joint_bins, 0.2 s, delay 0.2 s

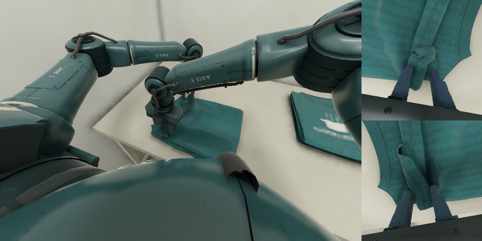R joints 107 -18 -111 83 -69 65 98, 327 168 47, 0 2 -100, -6 -100 -2, 30. L joints 89 29 -95 81 -91 86 48, 534 149 46, 1 3 -100, 7 100 3, 30. Torso joints 313. Base. Head 20 52. Camera 100 26 434, 58 21 -79, 34 -94 0

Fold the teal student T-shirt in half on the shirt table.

127 127 129 126 127 126 128 98 129 129 127 129 126 129 127 98 128 128 128 128 128 128
